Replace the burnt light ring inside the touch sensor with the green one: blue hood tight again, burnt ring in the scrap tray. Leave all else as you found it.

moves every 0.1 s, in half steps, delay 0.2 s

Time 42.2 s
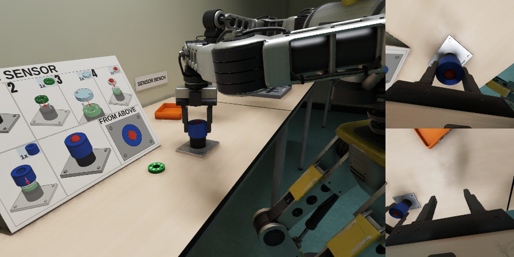C520 R520544480499600500552501585065e577498524 L503566422500600500600500498055e519511352

L500500500500400500500e502508500
L500500500500398500500e502508500
L500500500500398500500e502510500
L500500500500398500500e502508500
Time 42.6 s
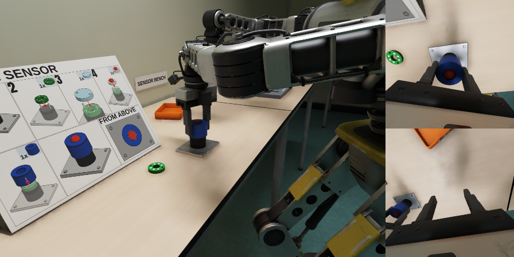C520 R520544480499600500552501585065e577498524 L503566423500600500573500568055e519512352

L500498500500398500500
L500498500500400500500
L500496500500400500500
L500496500500398500500
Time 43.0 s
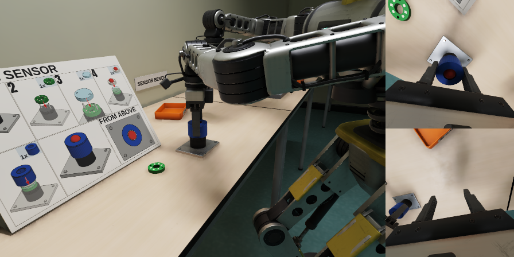C520 R520544480499600500552501585065e577498524 L502566422500600500504500600055e519514352

L500496500500398500500e500506502
L500494500500400500500e500504502
L500494500500400500500e504508503
L500492500500398500500e504508503
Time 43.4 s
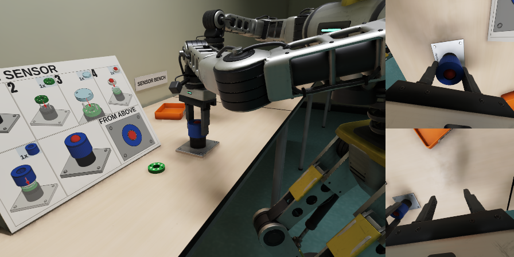C520 R520544480499600500552501585065e577498524 L502566422500600500433500574055e520517352

L500496500500406500500
L500500500500442500500
L502498500500480500500
hold
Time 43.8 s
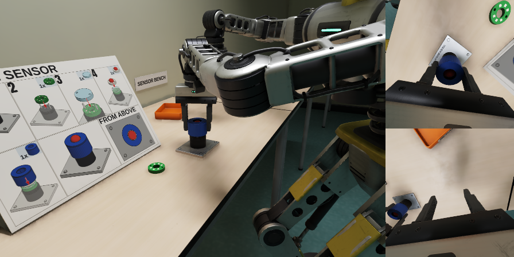C520 R520544480499600500552501585065e577498524 L502564422500600500401500512055e521519353

hold
L500482500
L500462500
L500446500
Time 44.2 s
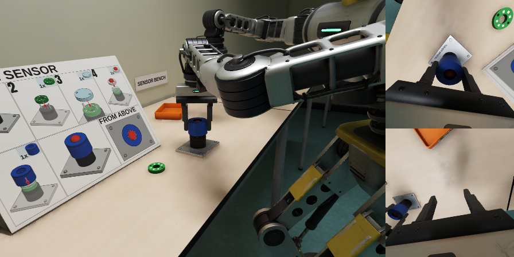C520 R520544480499600500552501585065e577498524 L502564422500600500400500508055e521519353

R498500498 L500440500
R495500485 L494440489e491460494
R490502466 L483446470e487450473
R483506438e442494485 L462466438e487466447
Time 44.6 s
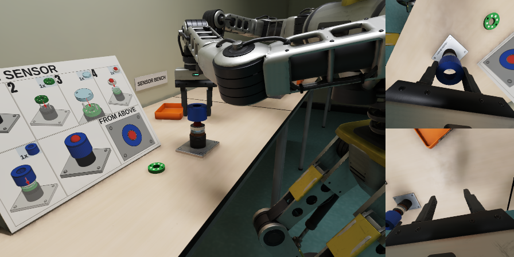C520 R520544480499600500552501585065e576498524 L502552422500600500400500509055e520514354

R475508416 L445488411e491488427
R471508403 L437498399
R470508399 L437500397
R470508399e404494446 L439500397
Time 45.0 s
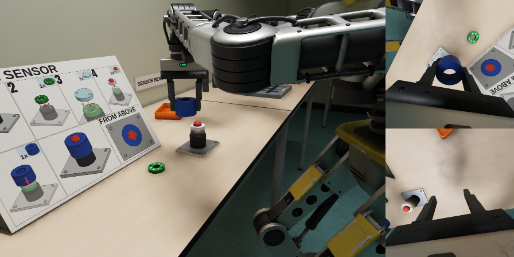C520 R515545465499600500552500585065e564498521 L493546406500600500400500508055e517507343

R470510399 L437502397
R469510401 L437500397
R469512403 L439498399
R473514414 L437498399
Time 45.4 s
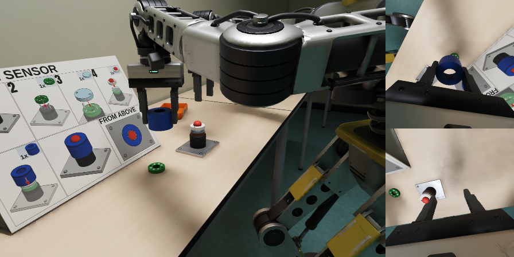C520 R508547442499600500552500585065e542497509 L479546384500600500400500508055e518507327

R478520429 L437498399
R486530453 L437498397e507482473
R492536474 L439498399e503480484
R498530489 L444498408e501484496
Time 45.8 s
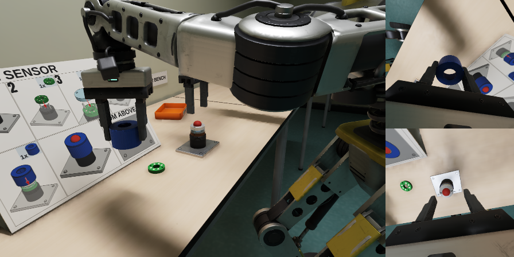C520 R503551424499600500552500585065e527499493 L465545361500600500400500508055e520506318

R500522498 L451500422e497486508
R502514500 L465500445e494486511
L479500468
L490500486
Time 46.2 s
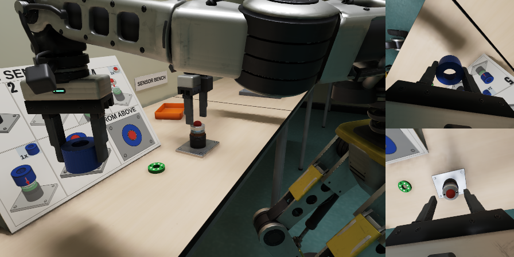C520 R502557422499600500552500585065e525502490 L453545341501600500400501508055e520502316

hold
hold
hold
hold
R500508500
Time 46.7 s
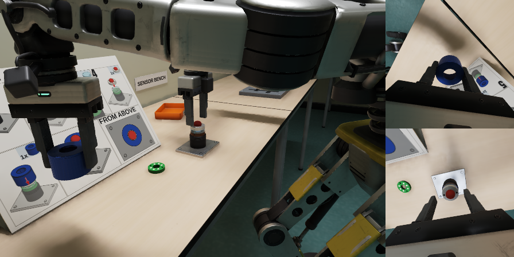C520 R503557422499600500552501585065e526502491 L451545339500600500400500508055e520500318

R502518502
R502524502
R502524500
R500520500
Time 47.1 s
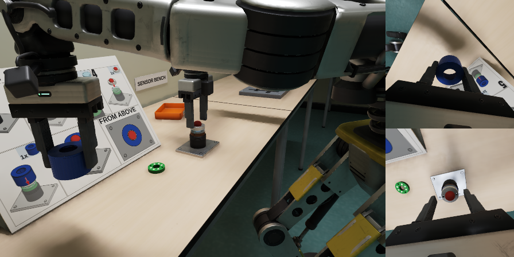C520 R503560422499600500552501585065e526503491 L451545339500600500400500508055e520500318

R502514500
R500508500
R500502500
hold
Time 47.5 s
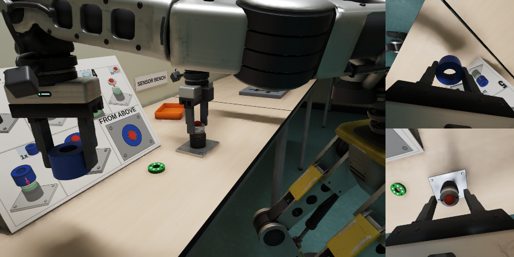C520 R503564422499600500552501585065e526505491 L451545339500600500400500508055e520501318

R500500500500500500466
hold
hold
hold
R500498500
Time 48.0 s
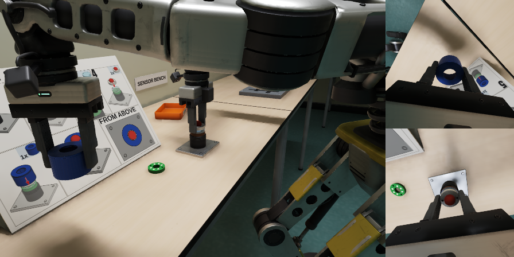C520 R503564422499600500552501585042e526505491 L451545339500600500400500508055e520501318

R500490500
R500480500
R502472500
R502470500
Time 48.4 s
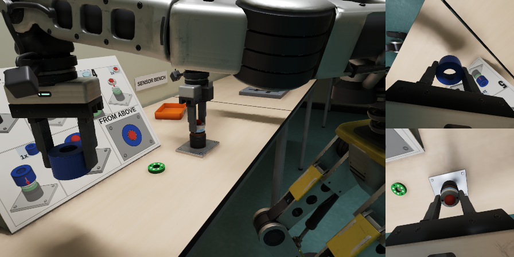C520 R503563422499600500552501585042e526505491 L451545339500600500400500508055e520501318

R500474500
R500482500
R500490500
hold
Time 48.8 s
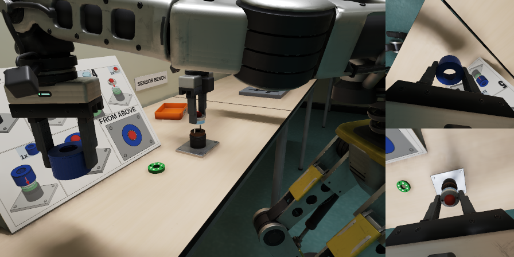C520 R503557422499600500552501585042e526502491 L451545339500600500400500508055e520501318

hold
hold
R509500516
R522500535
R538500562e544490559
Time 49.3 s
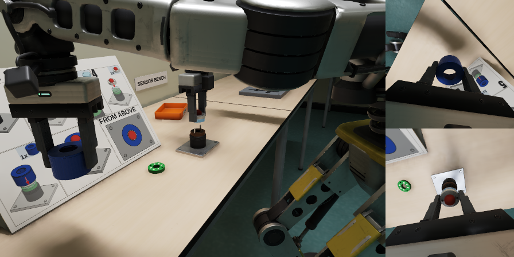C520 R503556422499600500552501585042e526502491 L451545339500600500400500508055e520501318

R552500585
R556508592
R553522587
R536554559 L500500500
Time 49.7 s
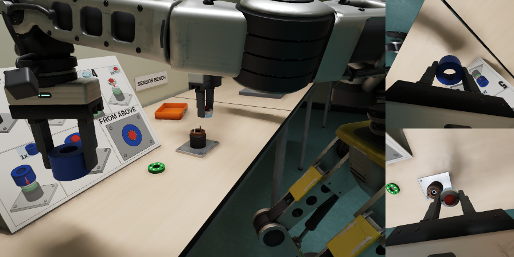C520 R511556435499600500552501585042e536501503 L451545339500600500400500508055e520501318

R517576528
R504570509
R500554502
R500538500
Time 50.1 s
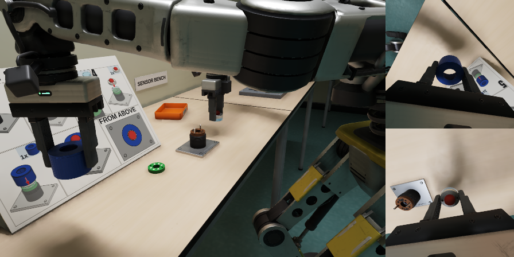C520 R519567449499600500552501585042e549505514 L451545339500600500400500508055e520501318

R498528500
R498518500
R500510500500500500522
hold
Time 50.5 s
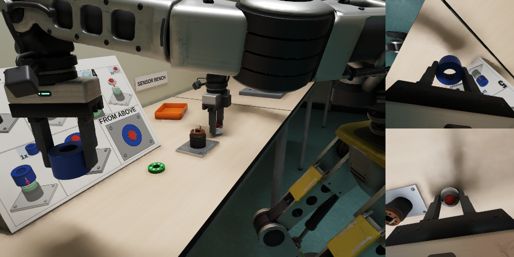C520 R519576449499600500552501585042e549508513 L451545339500600500400500508055e520501318

hold
hold
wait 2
R500480500
R500458500
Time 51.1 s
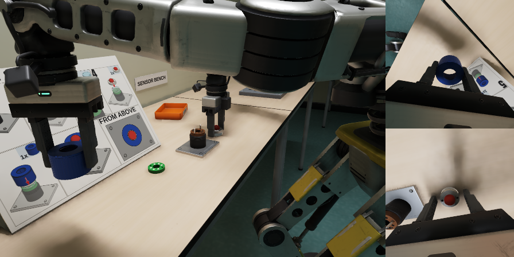C520 R519578449499600500552501585064e549509513 L451545339500600500400500508055e520501318

R498426498
R492404486
R475420457
R457452425
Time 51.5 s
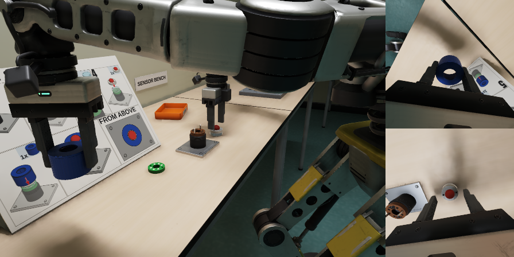C520 R519568449499600500552501585064e549506514 L451545339500600500400500508055e520501318

R445478409e411492421
R443496410e421494419
R456514429
R471524450
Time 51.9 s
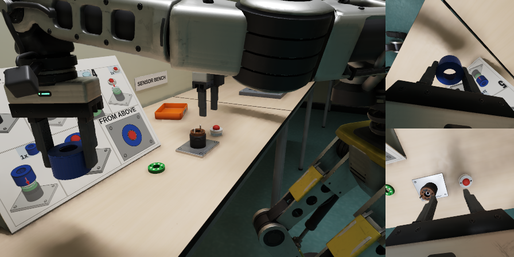C520 R510556434499600500552500585064e535502502 L451545339500600500400500508055e520501318

R485528473
R496526491
R498516500
R500506500
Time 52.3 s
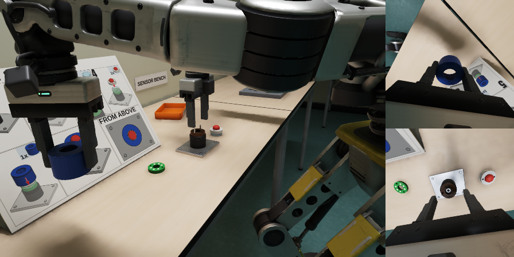C520 R503560423500600500552500585064e526504491 L451545339500600500400500508055e520501318

R500502500
R500502500
hold
hold
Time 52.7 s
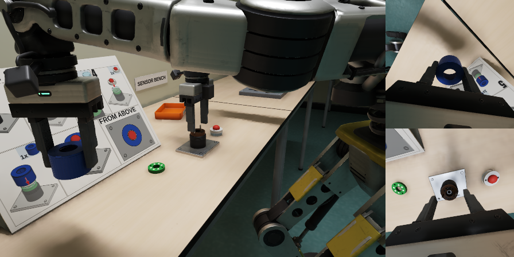C520 R503562422499600500552501585064e526505491 L451545339500600500400500508055e520501318

hold
R498510500
R498518500
R500520500
R500516500
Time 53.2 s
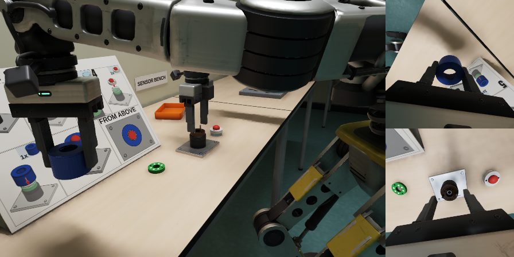C520 R503563422499600500552501585064e526505491 L452545339500600500400500508055e520501318

R498508500
hold
hold
R500500500500500500468
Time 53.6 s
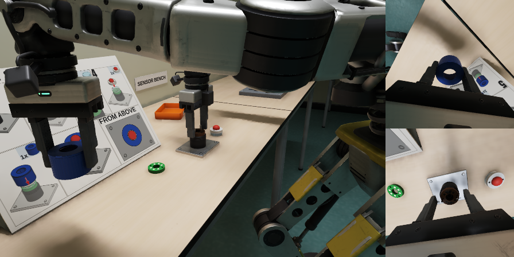C520 R503566422499600500552500585064e526507491 L451545339500600500400500508055e520501318

hold
hold
hold
R500498500
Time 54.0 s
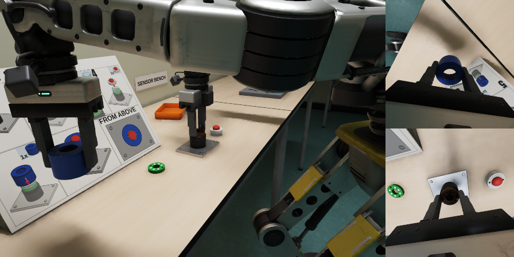C520 R503566422499600500552501585042e526507491 L451545339500600500400500508055e520501318

R500488500
R500476500
R500468500
R500466500
R500472500
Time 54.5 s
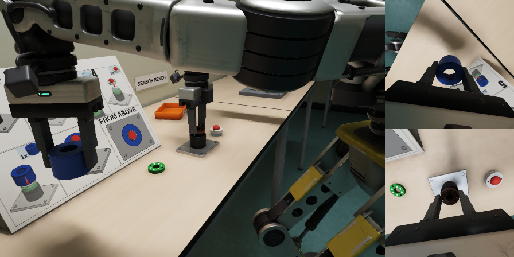C520 R503564422499600500552501585042e526506491 L451545339500600500400500508055e520501318

R500478500
R500488500
hold
hold
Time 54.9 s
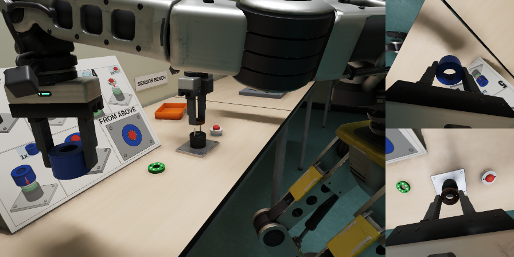C520 R503557422499600500552501585042e526503491 L451545339500600500400500508055e520501318

R495500517500498500500
R489502541500496500500
R481502570500492500500
R475502593500488500500
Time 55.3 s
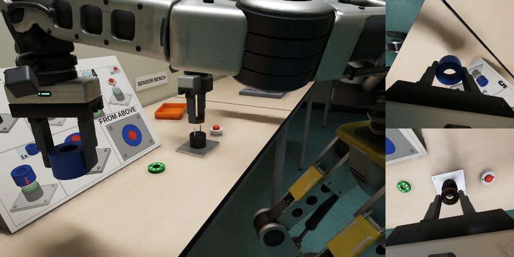C520 R502557424499600500551500586042e526503492 L451545339500600500400500508055e520501318

R471502604500488500500
R468504608502488500500
R468504608502488500500
R470504608500488500500
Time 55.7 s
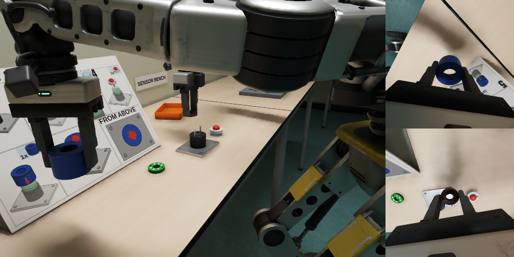C520 R497557443499600499545501589042e536503504 L451545339500600500400500508055e520501318

R470504608500486500500
R470504608502486500500e534492525
R470502606502486500500e527492517
R468500606500486500500e518496511
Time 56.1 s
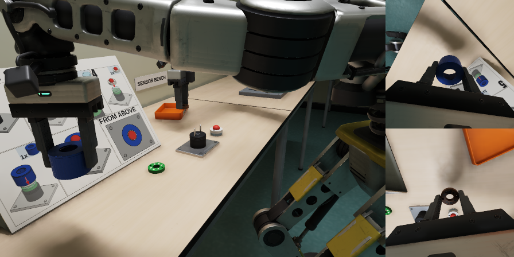C520 R490558467499600499536501593042e546503512 L451545339500600500400500508055e520501318

R468504606500488500500
R469508602502488500500
R475518583502490500500
R483528558502492502500
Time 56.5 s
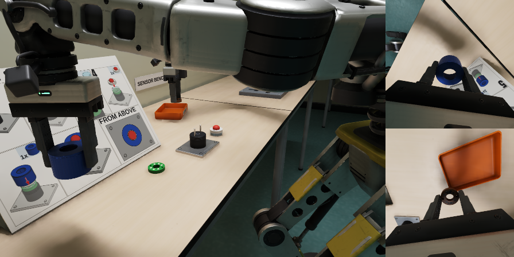C520 R483559491500600499526501597042e551502515 L451545339500600500400500508055e520501318

R490530531
R496526509
R498514500
R500506498
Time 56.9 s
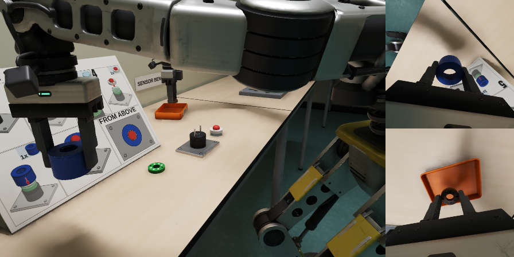C520 R479564505499600500520501598042e550503514 L451545339500600500400500508055e520501318

hold
hold
R500500500
hold
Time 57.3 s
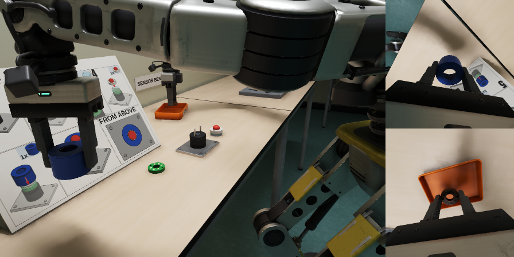C520 R479566505499600500520500598042e550504514 L451545339500600500400500508055e520501318

hold
R499500504500510500500
R501502508500522500500
R500510510500534500500
R500518512500540500500
R499532508500526500500
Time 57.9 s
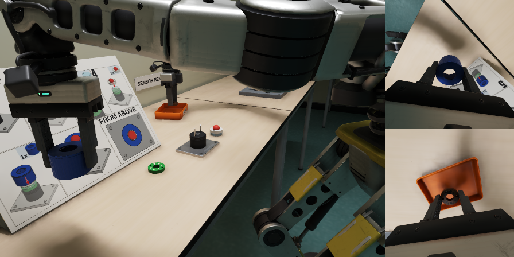C520 R479567506499600500532500595042e550504514 L451545339500600500400500508055e520501318

R499542504
R500536500
R500524500500500500514
hold
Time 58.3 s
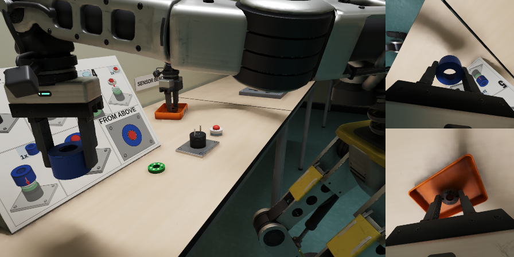C520 R479574508499600500546500589042e550506514 L451545339500600500400500508055e520501318

hold
R500500500
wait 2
R500480500
R500456498500500500504
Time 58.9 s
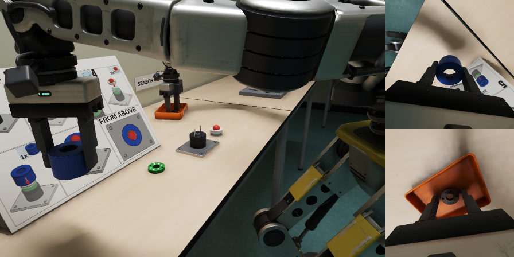C520 R479576508499600500546500589056e549507513 L451545339500600500400500508055e520501318

R498426498
R499406494
R508416459
R516444422
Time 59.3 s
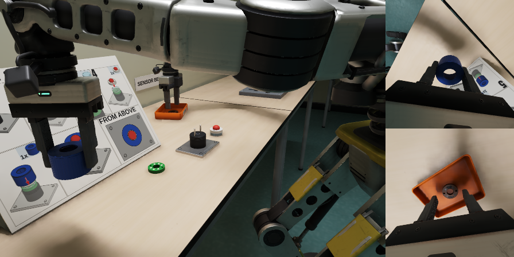C520 R479567507499600500546500589060e550505514 L451545339500600500400500508055e520501318

R520472400500502500500e494486499
R524492391
R525500387
R523502384498500498504
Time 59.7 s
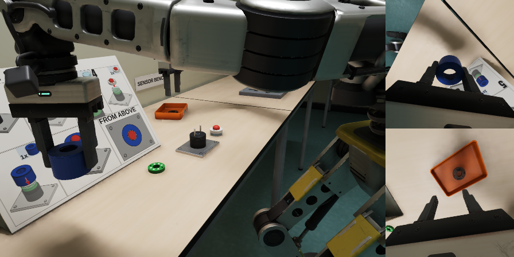C520 R482554492499600500547500588060e550500515 L451545339500600500400500508055e520501318

R521502384
R519502386
R513500384500502500500e447494458
R505500383
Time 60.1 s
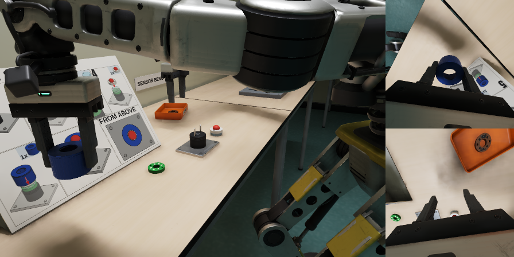C520 R487554467499600500547500588064e544501510 L451545339500600500400500508055e520501318

R497500382
R493500381
R487500384
R478498386498502500504
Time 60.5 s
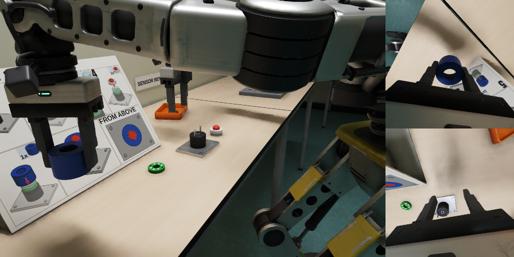C520 R488554441499600501548500588064e531500498 L451545339500600500400500508055e520501318

R470500387
R466502388
R462504394500500502500
R465510404
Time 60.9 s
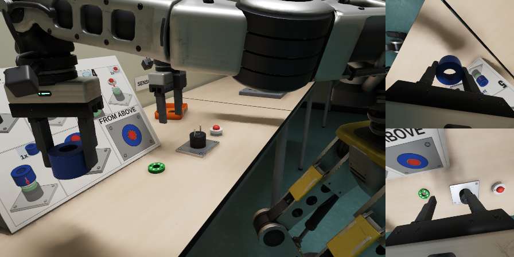C520 R484554415500600500549500587068e519501477 L451545339500600500400500508055e520501318

R474526430
R485544459500500502503
R491556482
R495556495498500502495
